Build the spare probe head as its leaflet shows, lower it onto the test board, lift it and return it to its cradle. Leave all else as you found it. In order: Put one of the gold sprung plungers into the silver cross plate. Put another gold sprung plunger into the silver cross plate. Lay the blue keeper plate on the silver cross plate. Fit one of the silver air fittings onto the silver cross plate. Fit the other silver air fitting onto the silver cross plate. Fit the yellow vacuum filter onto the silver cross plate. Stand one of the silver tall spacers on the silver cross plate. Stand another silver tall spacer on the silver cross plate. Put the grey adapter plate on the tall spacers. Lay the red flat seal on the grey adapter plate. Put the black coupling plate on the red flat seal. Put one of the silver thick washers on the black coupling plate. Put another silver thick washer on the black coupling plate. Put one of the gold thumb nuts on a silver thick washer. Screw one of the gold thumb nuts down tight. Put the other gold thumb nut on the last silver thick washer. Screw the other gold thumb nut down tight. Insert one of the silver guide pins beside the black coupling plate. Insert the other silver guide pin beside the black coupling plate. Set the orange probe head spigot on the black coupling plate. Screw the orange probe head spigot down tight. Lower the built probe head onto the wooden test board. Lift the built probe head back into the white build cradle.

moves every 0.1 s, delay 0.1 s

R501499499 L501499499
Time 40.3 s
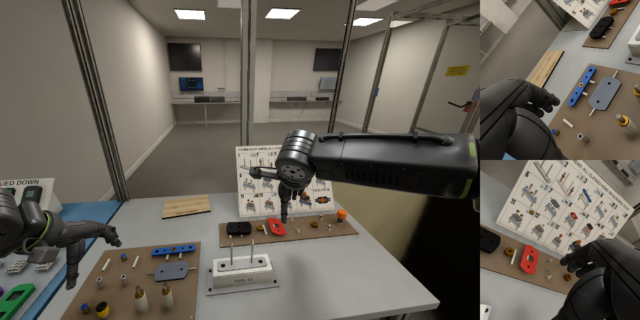C522 R532573354500600500525500597081t513490603i518589604m503590605r489590602l476588586e583522280 L430584324500600500475500403081t513510603i518411604m503410605r489410602l476412586e378570250 E514522

R501497499 L501496499
R501490499e499491501 L501490499e500491501
R501480498e499482501 L501480498e500481500
R501471498e499474500 L501471498e500473501
R501467498e499472500 L501467498e500471502
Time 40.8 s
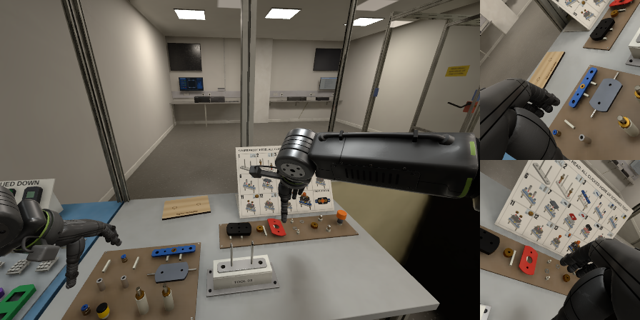C522 R532573354500600500525500597081t513490603i518589604m503590605r489590602l476588586e583521279 L430584324500600500475500403081t513510603i518411604m503410605r489410602l476412586e378569250 E514522

R501467498e499472500 L501467498e500471503
R501470499e499473501 L500470499e500472502
R501477499e500474502 L500477499e500473498
R501486499e500482502 L500485499e500480497
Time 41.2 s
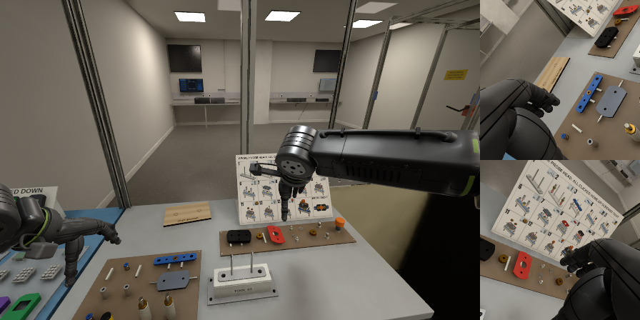C522 R532571354500600500525500597081t513490603i518589604m503590605r489590602l476588586e583522279 L430583324500600500475500403081t513510603i518411604m503410605r489410602l476412586e378569251 E514522

hold
hold
L501499499
hold
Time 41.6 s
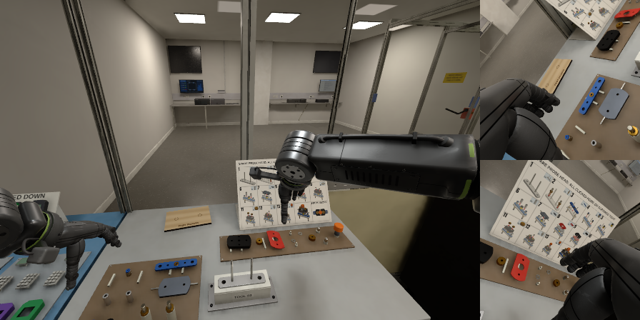C522 R532574354500600500525500597081t513490603i518589604m503590605r489590602l476588586e583522280 L430584324500600500475500403081t513510603i518411604m503410605r489410602l476412586e378570250 E514522

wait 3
L502499499
L504500499500501499500
L506501500500502498500e500504503
L508502501500502497500e501507506
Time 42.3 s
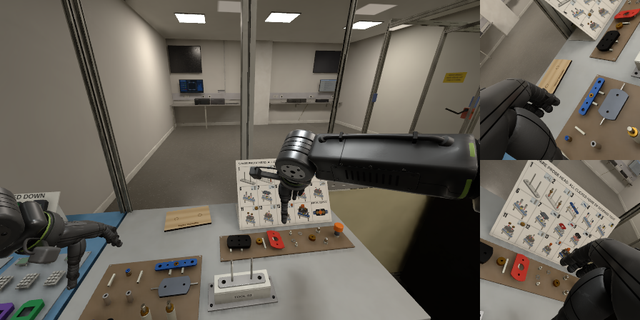C522 R532573354500600500525500597081t513490603i518589604m503590605r489590602l476588586e583522280 L431585324501600500475500403081t513510603i518411604m503410605r489410602l476412586e378570250 E514522

L510503501500503497500e501509507
L513504502500504496500e502509509
L516505503500505496500e502510511
L519505503500506495500e503510513
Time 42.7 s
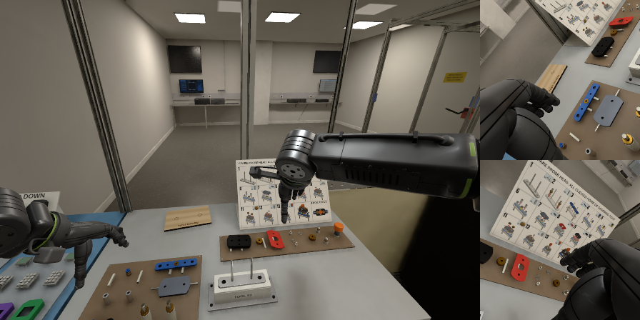C522 R532573354500600500525500597081t513490603i518589604m503590605r489590602l476588586e583522280 L435586325505600499471501404081t513510603i518411604m503410605r489410602l476412586e378573253 E514522

L522505504500507495500e503511515
L525505504500508495500e504511518
L527505504500509495500e505510520
L529505504501509495500e505509519
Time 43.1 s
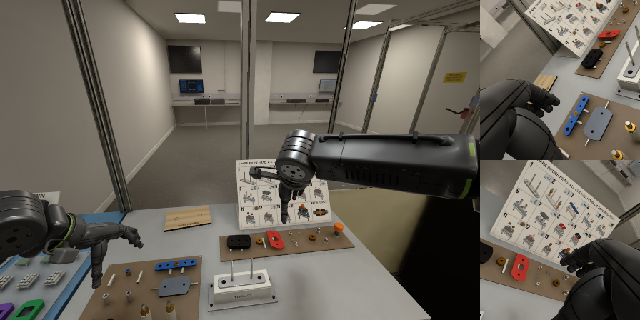C522 R532573354500600500525500597081t513490603i518589604m503590605r489590602l476588586e583522280 L441588326510600499464502407081t513510603i518411604m503410605r489410602l476412586e379575257 E514522

L531504503501510495500e506508521
L533503503501511495500e507506523
L533502502501511496500e507504524
L533501502501512497500e507501524
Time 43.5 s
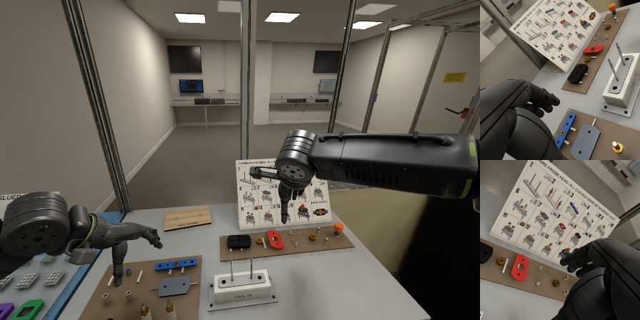C522 R532573354500600500525500597081t513490603i518589604m503590605r489590602l476588586e583522280 L451589328514599498454504411081t513510603i518411604m503410605r489410602l476412586e381578263 E514522

L533501501501512498500e508499525
L532501500501512499500e507497524
L530501499502511500500e507494523
L527501499502510501500e506492521
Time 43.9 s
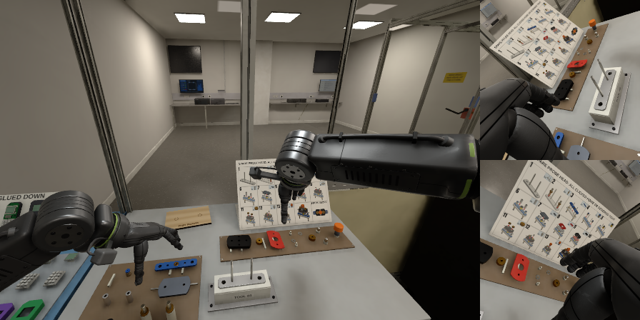C522 R532574354500600500525500597081t513490603i518589604m503590605r489590602l476588586e583522280 L461590328515599496443506418081t513510603i518411604m503410605r489410602l476412586e383578271 E514522

L525501499502510502500e506489520
L522502499502509502500e505487517
L518503499502508503500e505484515
L514503499502507503500e503483511
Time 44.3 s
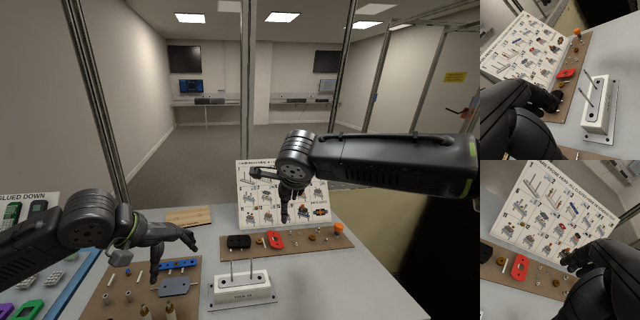C522 R532573354500600500525500597081t513490603i518589604m503590605r489590602l476588586e583522280 L469591328512599497434506425081t513510603i518411604m503410605r489410602l476412586e385574278 E514522

L510503500502505504500e503482510
L506503500502504504500e502482507
L503504500501503504500e501482505
L500504501501503504500e500483503
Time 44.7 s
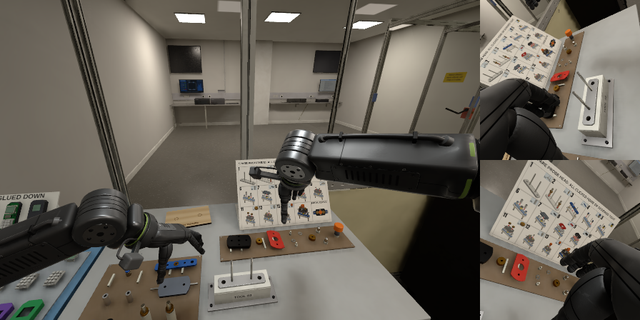C522 R532573354500600500525500597081t513490603i518589604m503590605r489590602l476588586e583522280 L472592329508600498429504429081t513510603i518411604m503410605r489410602l476412586e386568281 E514522

Re500500500 L498504501501502504500e500484501
Re499501501 L496504501501501504500e499486499
Re499502501 L495504501501500503500e499487498
L494504501501499503500e498490496
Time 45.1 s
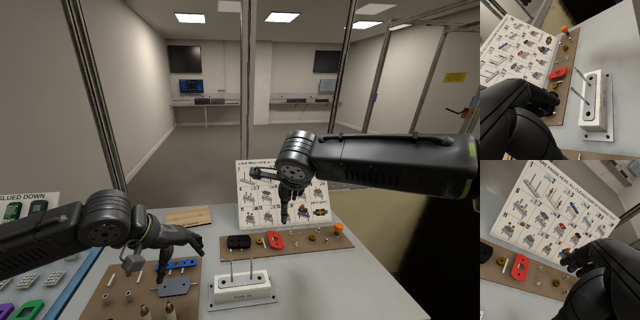C522 R532574354500600500525500597081t513490603i518589604m503590605r489590602l476588586e583522280 L471594330503600499428502431081t513510603i518411604m503410605r489410602l476412586e386563281 E514522

Re500500500 L493504502e498490496
L493504501500499502500e499491495
L493503501500499501500e499492495
L494502501500498501500e499494495
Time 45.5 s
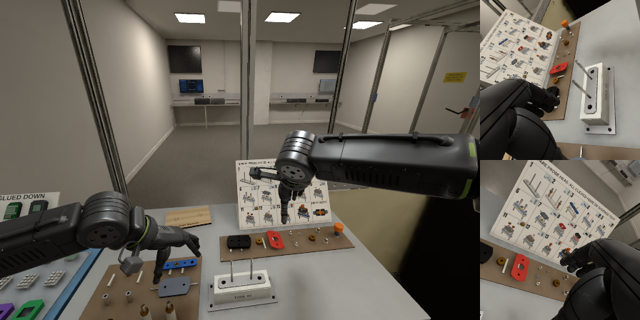C522 R532574354500600500525500597081t513490603i518589604m503590605r489590602l476588586e583522280 L469596331501600499428500430081t513510603i518411604m503410605r489410602l476412586e385560280 E514522

L494502501e499496496
L495502501e499498497
L496502500500499501500e499497497
L497502499e499497498
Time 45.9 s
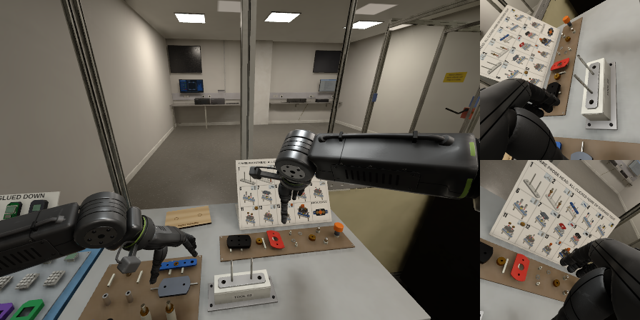C522 R532573354500600500525500597081t513490603i518589604m503590605r489590602l476588586e583522279 L466597331501600499429500429081t513510603i518411604m503410605r489410602l476412586e385558278 E514522

L498501499e499497498
L499500499
hold
L500500499
